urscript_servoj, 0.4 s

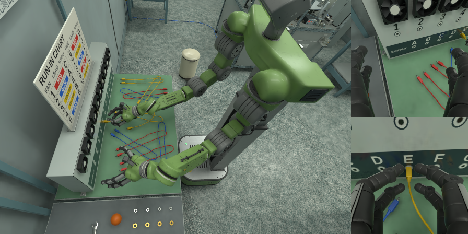R joints -30 -3 57 42 -25 -53 149, 702 28 81, 88 -1 -47, -1 -100 0, 15, tips 18 -15 147, 18 16 146, -18 16 147, -18 -16 147. L joints 33 -19 88 47 71 -94 72, 618 349 214, 78 -29 -56, -34 -94 0, 126, tips 18 74 147, 18 -74 147, -18 -74 147, -18 74 147. Torso joints 701. Base. Camera 473 593 941, -13 -55 -82, -99 7 11
servoj([-0.5170, -0.0455, 1.0008, 0.7325, -0.4320, -0.9217, 2.5965]) # right
rq_move(225) # right
set_thumb([0.018, -0.015, 0.147]) # right
set_index([0.018, 0.016, 0.146]) # right
set_middle([-0.018, 0.016, 0.147]) # right
set_ring([-0.018, -0.016, 0.147]) # right
servoj([0.5787, -0.3246, 1.5372, 0.8238, 1.2399, -1.6492, 1.2510]) # left
rq_move(0) # left
set_thumb([0.018, 0.074, 0.147]) # left
set_index([0.018, -0.074, 0.147]) # left
set_middle([-0.018, -0.074, 0.147]) # left
set_ring([-0.018, 0.074, 0.147]) # left
set_torso([0.701])
set_base([0.000, 0.000, 0.0000])

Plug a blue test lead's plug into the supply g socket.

servoj([-0.4821, -0.2984, 1.2986, 0.9020, -0.1571, -1.1921, 2.4478]) # right
rq_move(224) # right
set_thumb([0.018, -0.015, 0.146]) # right
servoj([0.5782, -0.3196, 1.5339, 0.8202, 1.2381, -1.6476, 1.2503]) # left
